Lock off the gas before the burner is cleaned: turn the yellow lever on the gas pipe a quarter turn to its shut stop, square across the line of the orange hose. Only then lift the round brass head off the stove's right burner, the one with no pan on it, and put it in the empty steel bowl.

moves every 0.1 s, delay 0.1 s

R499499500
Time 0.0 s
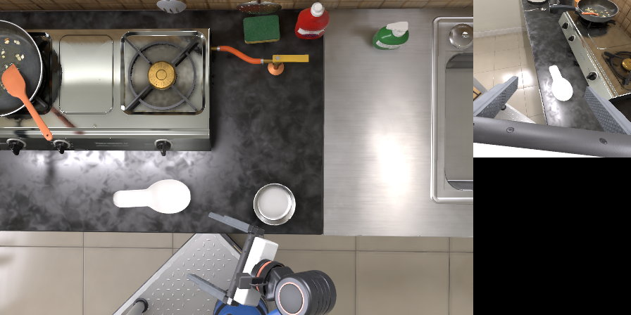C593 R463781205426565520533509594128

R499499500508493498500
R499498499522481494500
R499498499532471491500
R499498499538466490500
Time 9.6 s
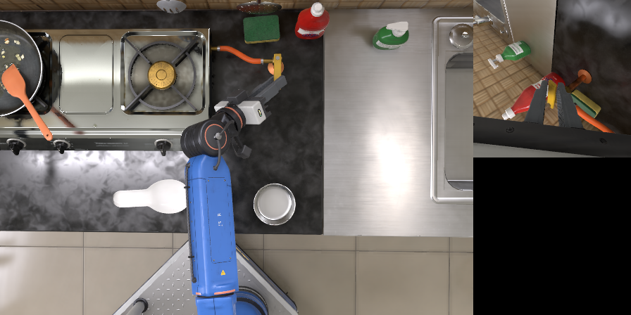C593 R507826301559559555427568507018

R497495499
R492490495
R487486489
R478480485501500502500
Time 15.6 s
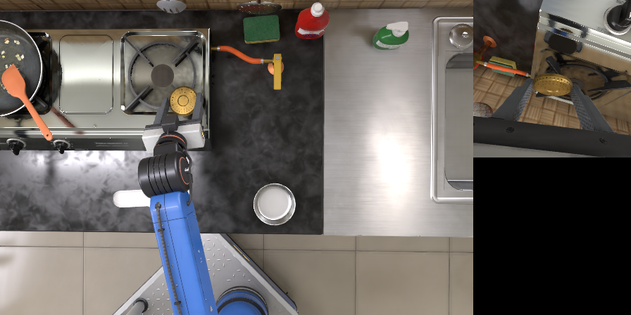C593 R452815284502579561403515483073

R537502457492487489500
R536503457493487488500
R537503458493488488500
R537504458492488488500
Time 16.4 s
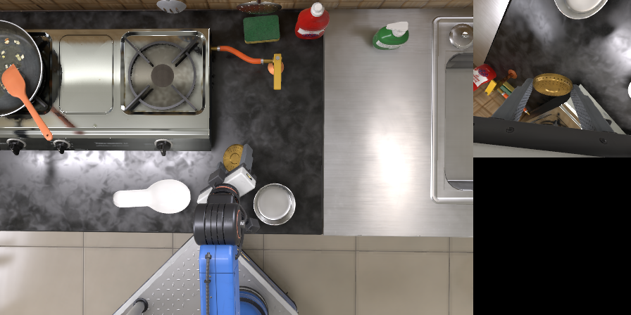C593 R485820246510589544428537441073

R537506459493488488500
R536509459493488488500
R535512460493488488500
R532518465494491491500
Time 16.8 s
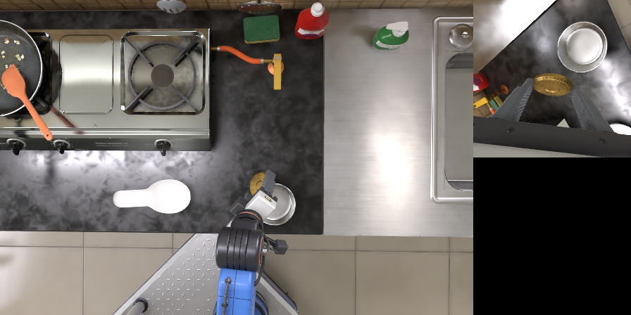C593 R500825229517591538446541426073

R526523471496495494500
R516523482498498497500
R506518492
R501510498
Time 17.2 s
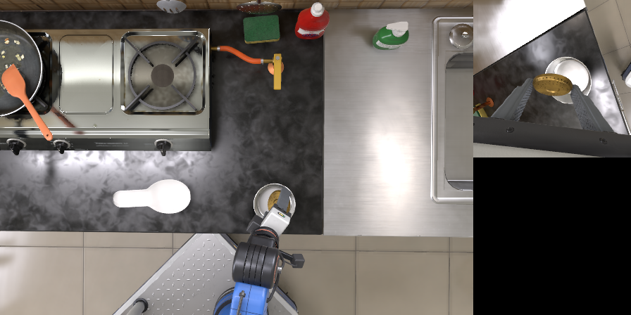C593 R506833223518591537450541424073

hold
R499499500
hold
hold
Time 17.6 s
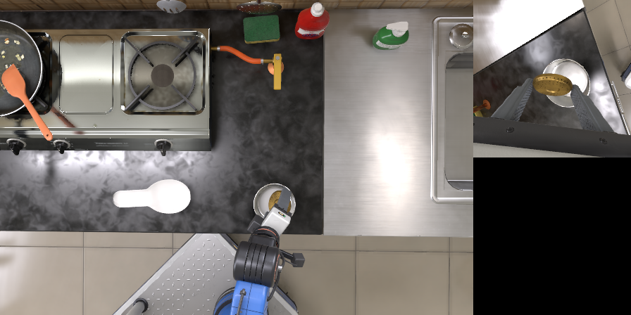C593 R507835223519591536450541424073

hold
R498498500
hold
R498498500
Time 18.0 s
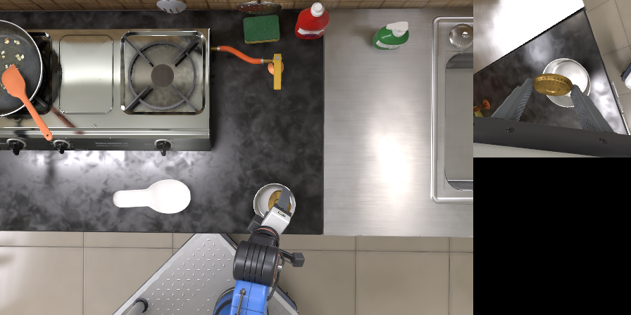C593 R506835223519591536450541424073

hold
hold
R499498500
R499502500
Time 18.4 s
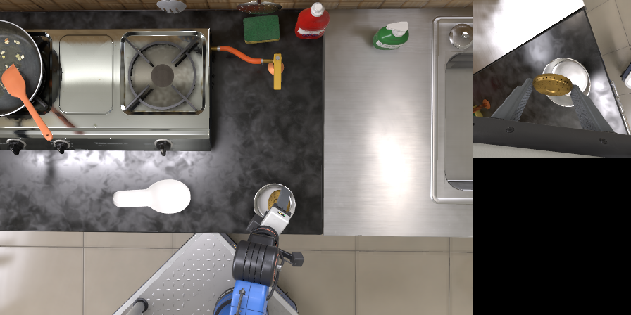C593 R506835223519591537450541424073

R500509501500499500500
R500517501
R499522501
R499521500
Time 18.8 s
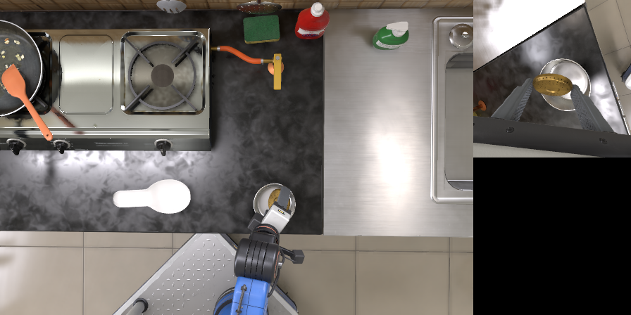C593 R506842224518591537450541423073

R499514499
R499508499
R499505500
R499503500
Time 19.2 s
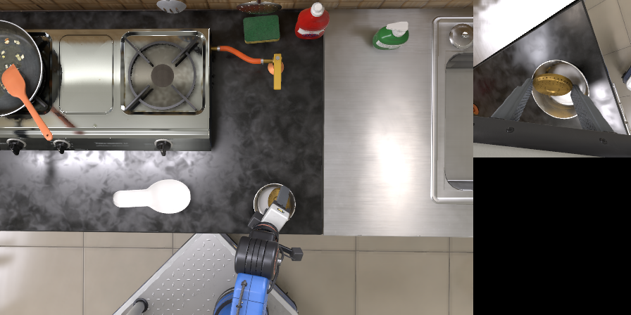C593 R506847224518591537450541423073

hold
hold
R499498499
hold
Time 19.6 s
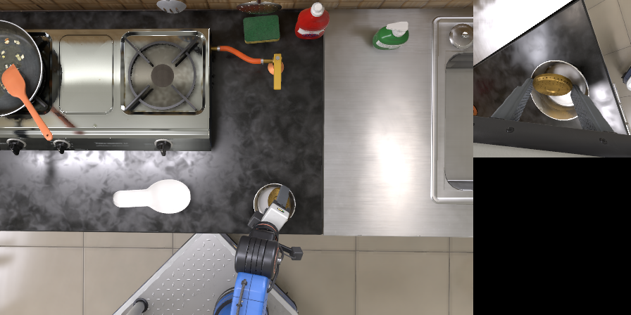C593 R506848224518591537450541423073

hold
R499498500500500500514
R499498500500500500505
hold
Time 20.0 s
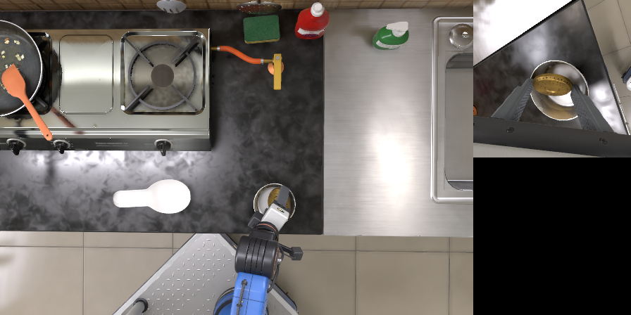C593 R506848224518591537450541423074

hold
hold
hold
hold
